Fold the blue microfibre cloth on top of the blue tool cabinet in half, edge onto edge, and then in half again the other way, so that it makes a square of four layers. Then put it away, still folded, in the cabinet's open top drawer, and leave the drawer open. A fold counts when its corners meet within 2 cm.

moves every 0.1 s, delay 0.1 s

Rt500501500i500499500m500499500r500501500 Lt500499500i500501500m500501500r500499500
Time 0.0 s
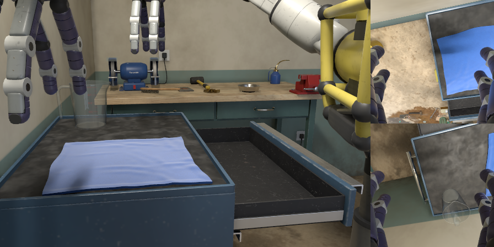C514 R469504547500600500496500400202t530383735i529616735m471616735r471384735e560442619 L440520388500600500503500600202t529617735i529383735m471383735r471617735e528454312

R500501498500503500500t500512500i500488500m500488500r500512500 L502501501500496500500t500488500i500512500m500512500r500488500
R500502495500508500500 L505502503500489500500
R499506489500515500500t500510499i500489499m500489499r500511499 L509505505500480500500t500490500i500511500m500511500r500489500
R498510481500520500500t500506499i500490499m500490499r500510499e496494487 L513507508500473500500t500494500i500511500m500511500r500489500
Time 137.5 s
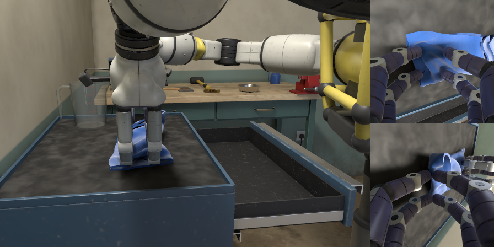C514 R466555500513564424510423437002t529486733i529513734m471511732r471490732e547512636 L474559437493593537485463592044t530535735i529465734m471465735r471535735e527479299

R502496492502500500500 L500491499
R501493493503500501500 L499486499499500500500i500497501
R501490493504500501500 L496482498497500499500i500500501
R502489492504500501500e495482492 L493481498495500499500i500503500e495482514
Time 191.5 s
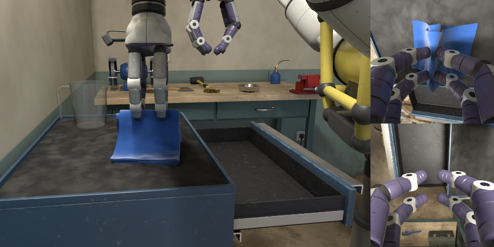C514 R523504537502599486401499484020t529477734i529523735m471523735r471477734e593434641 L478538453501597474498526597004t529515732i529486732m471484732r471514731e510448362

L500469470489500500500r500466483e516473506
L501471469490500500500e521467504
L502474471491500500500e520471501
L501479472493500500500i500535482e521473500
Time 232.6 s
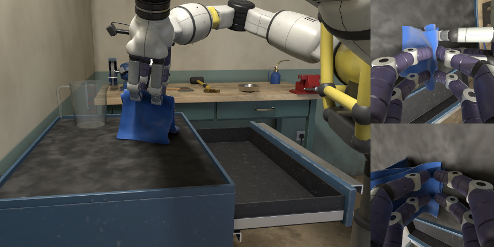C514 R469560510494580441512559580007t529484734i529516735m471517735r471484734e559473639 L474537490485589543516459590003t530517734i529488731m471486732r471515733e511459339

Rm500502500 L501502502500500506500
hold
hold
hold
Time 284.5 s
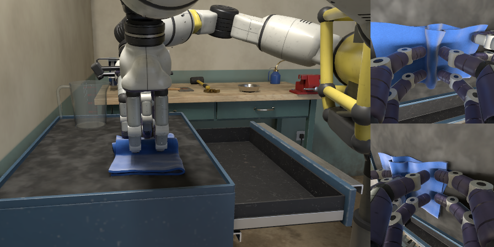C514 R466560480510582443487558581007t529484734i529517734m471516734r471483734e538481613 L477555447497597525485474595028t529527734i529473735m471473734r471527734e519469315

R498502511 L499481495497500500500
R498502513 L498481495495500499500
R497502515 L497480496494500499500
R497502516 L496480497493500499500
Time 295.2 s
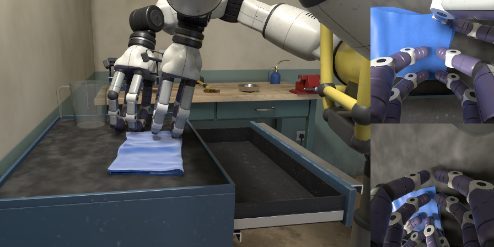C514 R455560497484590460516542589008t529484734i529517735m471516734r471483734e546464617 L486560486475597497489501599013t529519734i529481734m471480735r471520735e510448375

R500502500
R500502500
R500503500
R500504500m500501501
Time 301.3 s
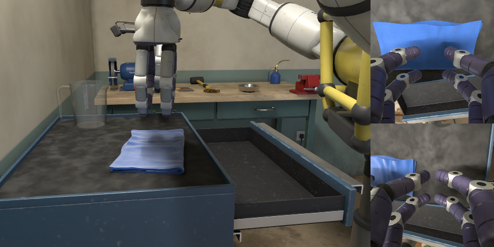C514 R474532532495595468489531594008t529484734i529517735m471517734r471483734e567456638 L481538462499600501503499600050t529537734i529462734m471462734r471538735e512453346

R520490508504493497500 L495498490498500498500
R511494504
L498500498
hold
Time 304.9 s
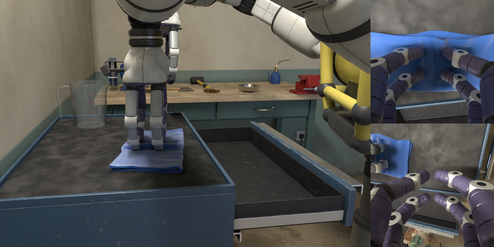C514 R481528535500596472483528594008t529484734i529517735m471517734r471483734e568455638 L476562462500600500501500600032t530530733i529473732m471472732r471528732e506464348

L500503499t500491498i500512497m500513497r500488497
L500503500t500497500i500504500m500504500r500496500
L500503500t500501502i500498502m500498502r500502502
Li500496503m500496503r500503503
L501504500t500503503i500495503m500496503r500504503
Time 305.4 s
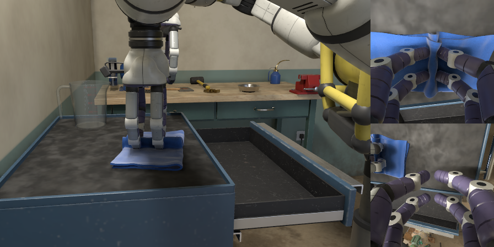C514 R481528535500596472483528594008t529484734i529517735m471517734r471483734e568455638 L476562462500600500501500600015t530522732i529481731m471481731r471520731e506464348

Lm500496502
Li500496502r500504502
Lt500504501i500495502m500495502r500505502
Lt500507501i500492502m500492502r500507502
L500504499t500508501i500490502m500490502r500509502
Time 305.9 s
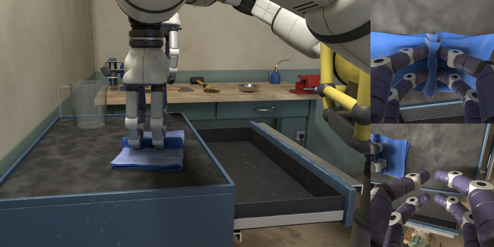C514 R481528535500596472483528594008t529484734i529517735m471517734r471483734e568455638 L476562462500600501501499600021t530524733i529478733m471478732r471523733e506464348

Lt500507502i500491502m500490502r500509502
Lt500506502i500492502m500492502r500508502
Lt500498502i500502502m500502502r500498502
Lt500490500i500509501m500509501r500491501
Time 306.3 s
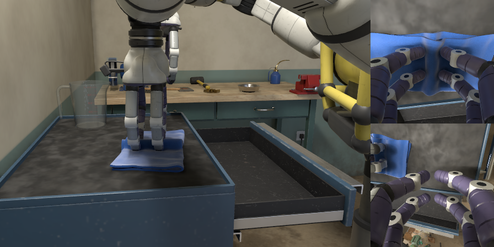C514 R481528535500596472483528594008t529484734i529517735m471517734r471483734e568455638 L476562462500600501501499600032t530529734i529472734m471472734r471528734e506464348

L500505500t500489500m500510501r500490501
L500505500t500489496i500515495m500515495r500485495
Lt500480492i500530487m500530487r500470487
Lt500476489i500536483m500535483r500465483
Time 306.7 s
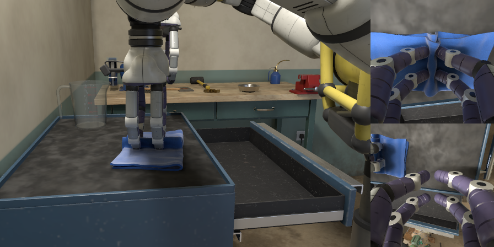C514 R481528535500596472483528595008t529484734i529517735m471517734r471483734e568455638 L476562462500600500501500600006t530516732i529485732m471484732r471516732e506464348

Lt500477489i500533483m500534483r500466483
Lt500476489i500535482m500535482r500465482
Lm500536482r500465482
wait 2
L501493500503499500500
L501481501506499500500
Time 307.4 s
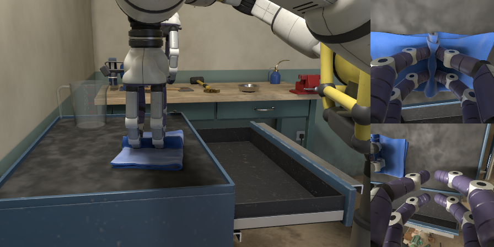C514 R481528535500596472483528594008t529484734i529517735m471517734r471483734e568455638 L476561462500600502501498600004t530515732i529485732m471485732r471515732e506464347

L500471503509500500500t500476488i500536481
L500467505511501499500
L499468508512500499500r500464481
L499470511513500499500e507503479
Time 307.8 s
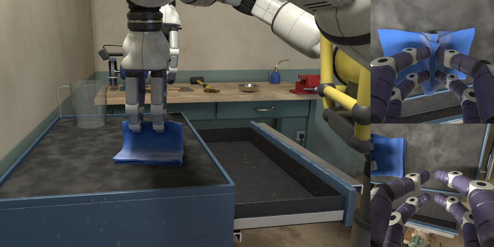C514 R481528535500596472483528594008t529484734i529517735m471517734r471483734e568455638 L476548465500599516501484599004t530515732i529486732m471485732r471515732e509464338

L500472515514500499500e507503480
L500472519515500499500
L500470523516500500500
L500469526516500500500
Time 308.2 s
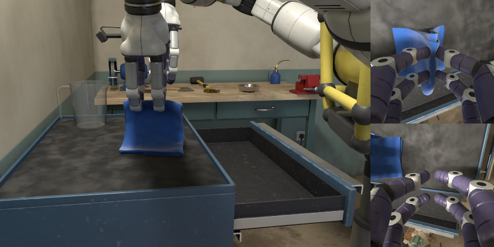C514 R481528535500596472483528594008t529484734i529517735m471517734r471483734e568455638 L476536473500594535501465594004t530516733i529486732m471486732r471515732e511466331

L500470529515500500500i500535482
L500474530512500499500
L500479530510500499500t500475488
L500483527508500500500e496501508
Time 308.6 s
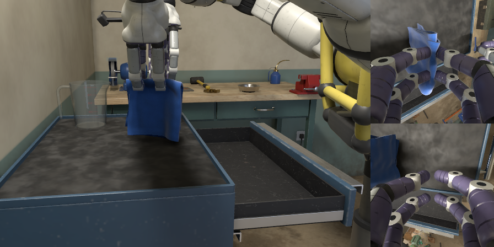C514 R481528535500596472483528595008t529484734i529517735m471517734r471483734e568455638 L477524486501587550500450587004t530516733i529487732m471486732r471516733e510468332

L500487522506500500500e497499507
L500490517505500500500m500535482e498499506
L500495510e499501502
Lt500474487i500535482
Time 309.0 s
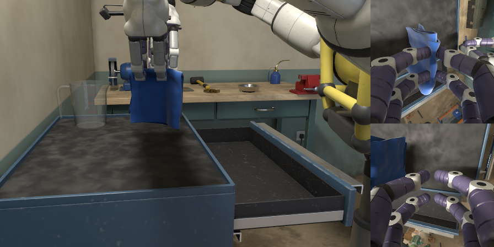C514 R481528535500596472483528595008t529484734i529517735m471517734r471483734e568455638 L477520494501584555500445584004t530516733i529487732m471486732r471516733e509467336

L500499500
hold
hold
L500501500501500500500
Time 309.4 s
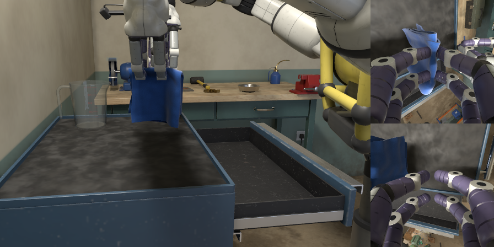C514 R481528535500596472483528595008t529484734i529517735m471517734r471483734e568455638 L476519494501583555500445583004t530516733i529487731m471486732r471516733e509467335

hold
L500500500r500462480
hold
hold
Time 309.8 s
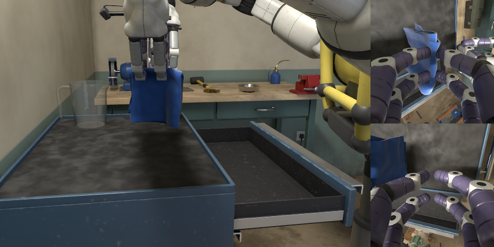C514 R481528535500596472483528594008t529484734i529517735m471517734r471483734e568455638 L476520494501583556500444583004t530516733i529487731m471486732r471516733e509467335

L500509494
L500517487
L500521480
L500518476
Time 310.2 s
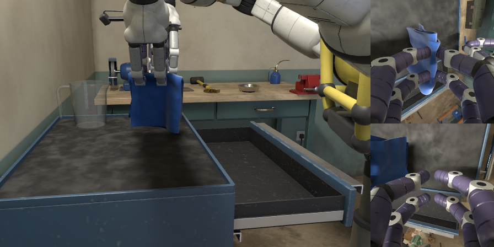C514 R481528535500596472483528594008t529484734i529517735m471517734r471483734e568455638 L476525489500583556500444583004t530516733i529487731m471486732r471516733e510471330

L500515472501500500500
L500513468502500500500
L499512466e513513469
L499511465501501499500e514512470
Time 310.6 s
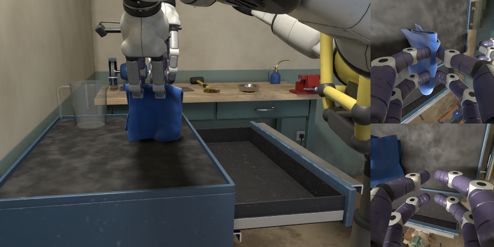C514 R481528535499596471483528594008t529484734i529517735m471517734r471483734e568455638 L476531476500582558500442582004t530516733i529487731m471486732r471516733e514477317

L500510465501501499500e515513471
L500512463
L500513461501500499500
L499513462502500499500
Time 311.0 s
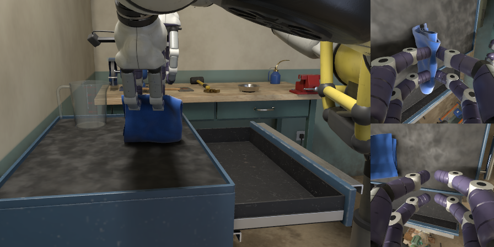C514 R481528535499596471483528594008t529484734i529517735m471517734r471483734e568455638 L476536461500580560501440580004t530516733i529487731m471486732r471516733e522484303

L499514462502500499500
L499515463502500499500e522515472
L500516465502501499500
L500518464502501499500
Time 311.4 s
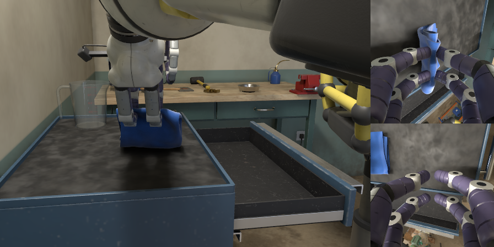C514 R481528535499596471483528594008t529484734i529517735m471517734r471483734e568455638 L476542446500578563501437578004t530516733i529487731m471486732r471516733e532492290

L499519464502500499500
L499520466
L500520468501500500500
L500520470
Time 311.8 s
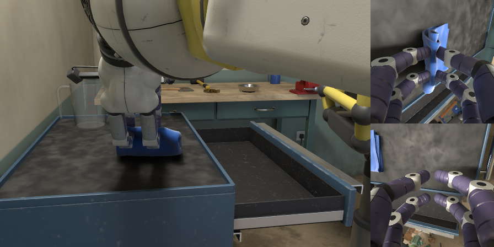C514 R481528535499596471483528594008t529484734i529517735m471517734r471483734e568455638 L476550431500576565500435576004t530516733i529487731m471486731r471516733e542500280

L500519472500500499500e519508485
L500517476501500499500
L500514480
L500512484
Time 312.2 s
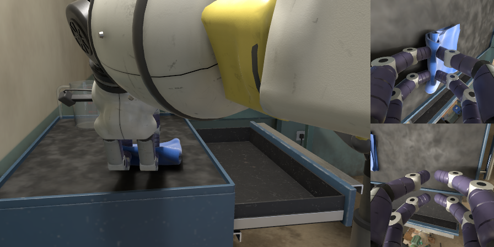C514 R481528535500596472483528594008t529484734i529517735m471517734r471483734e568455638 L476557420501575567500433575004t530516733i529487731m471486731r471516733e550504274

L499507492
hold
L500500500
hold
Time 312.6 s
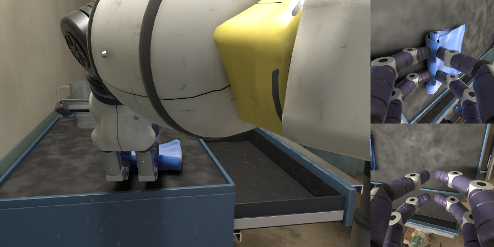C514 R481528535500596472483528594008t529484734i529517735m471517734r471483734e568455638 L476559418501575566500434575004t530516733i529487731m471486731r471516733e551505273

R501500499501499501500
R503499497503497503500
R506498492505494506500
R509498486507489510500 L501500500501500500500
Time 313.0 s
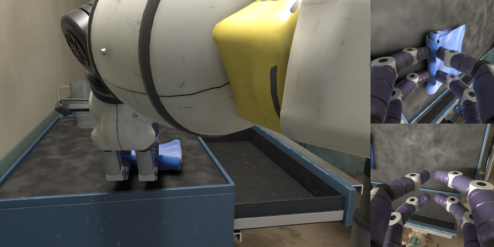C514 R482528534497597475477524595008t529484734i529517735m471517734r471483734e568453637 L476559418501575566500434575004t530516733i529487731m471486731r471516733e551505273

R512498482509485514500e507482492
R512498478509483516500e507481491 L500500500
R510498474507481515500e504486492
R504500471504478513500
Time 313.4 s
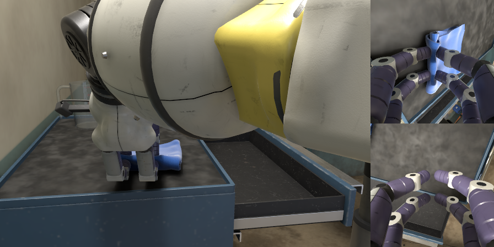C514 R485527525480597485451504587008t529484734i529517735m471517734r471483734e570446634 L476559418501574567500433574004t530516733i529487731m471486731r471516733e551505273

R498502469500477510500
R494503467496476509500
R492505468492477509500
R491506469488478508500e492532517
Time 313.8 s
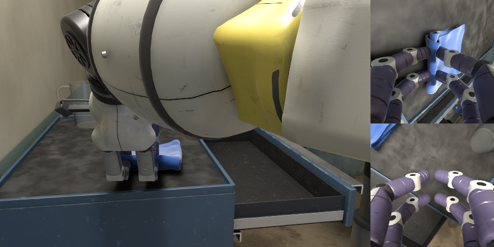C514 R483528511473593475425496566008t529484734i529517735m471517734r471483734e566451633 L476559418501575567500433575004t530516733i529487731m471486731r471516733e551505273

R490507468486477507500e491538518
R490508467484478506500e488544516
R490509465483478505500
R490509465483480504500
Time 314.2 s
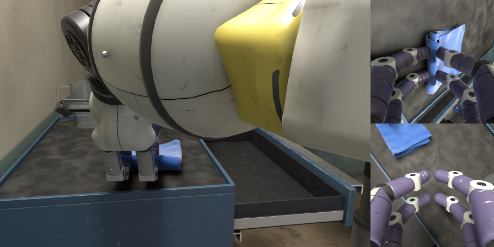C514 R480531495478584450408499539008t529484734i529517735m471517734r471483734e560467637 L476559418501575567500433575004t530516733i529487731m471486731r471516733e551505273

R491510464483480503500
R491510464483482502500e477553496
R491512465483483502500
R492511468484485502500
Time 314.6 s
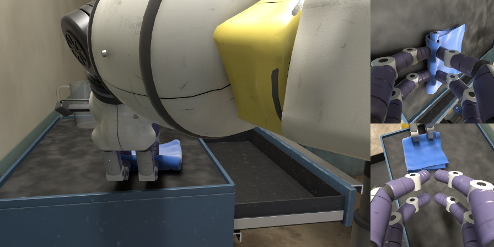C514 R477534479492570429401501511008t529484734i529517735m471517734r471483734e550488635 L476559418501575567500433575004t530516733i529487731m471486731r471516733e551505273

R494511470485487501500
R494509474487490501500
R496508480490493501500
R498504489493496500500
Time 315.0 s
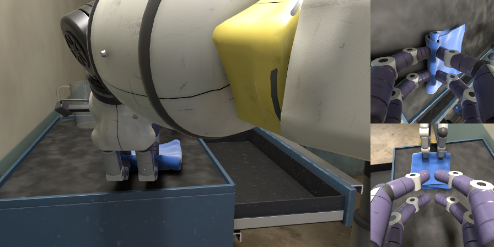C514 R476537467504558419400500494008t529484734i529517735m471517734r471483734e542506629 L476559418501575567500433575004t530516733i529487731m471486731r471516733e551505273

hold
R500500501499501500500
hold
hold
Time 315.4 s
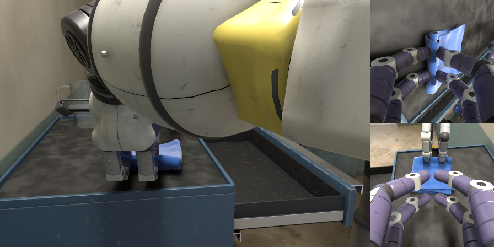C514 R476538466505556417400500494008t529484734i529517735m471517734r471483734e542509629 L476559418501575567500433575004t530516733i529487731m471486731r471516733e551505273

hold
R498501499500504491500e499494498
R496501498500509482500
R494502498500513474500
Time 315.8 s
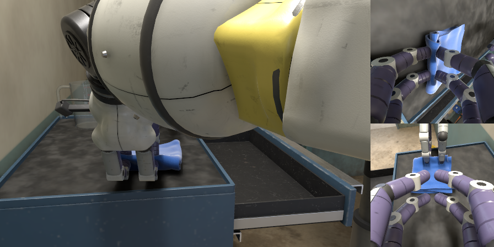C514 R475538466507555417401512500008t529484734i529517735m471517734r471483734e542507628 L476559418501575567500433575004t530516733i529487731m471486731r471516733e551505273

R494505498501515469500
R493506497501516468500e495497492
R493507496500516468500e495496492
R492507497500516469500e496506494 Le500499500
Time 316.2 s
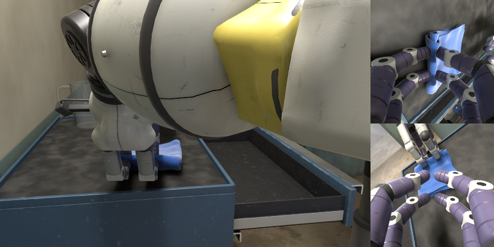C514 R472540465513551415420556521008t529484734i529517735m471517734r471483734e539506624 L476559418501575567500433575004t530516733i529487731m471486731r471516733e551505273

R492509497501515469500e496519495
R492509496500514472500e496525495
R493511495500514474500e497522496 Le500503500
R493514495500513475500e497525495
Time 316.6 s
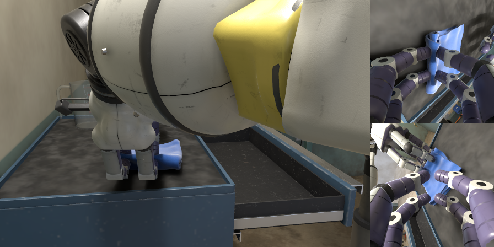C514 R469544463515546412458583536008t529484734i529517735m471517734r471483734e538514622 L476560418501575566500434575004t530516733i529487731m471486731r471516733e551505273

R492509496500512477500e500520498
R495512498500510480500e500521498
R495509497500508485500e501520499
R497506498500505492500e500515498
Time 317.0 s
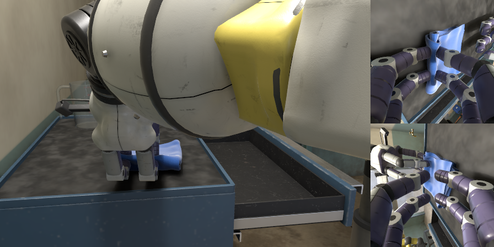C514 R466548462515541410491591540008t529484734i529517735m471517734r471483734e537522620 L476559418501575567500433575004t530516733i529487731m471486731r471516733e551505273

Re501505501
hold
R500501500500500500500
hold
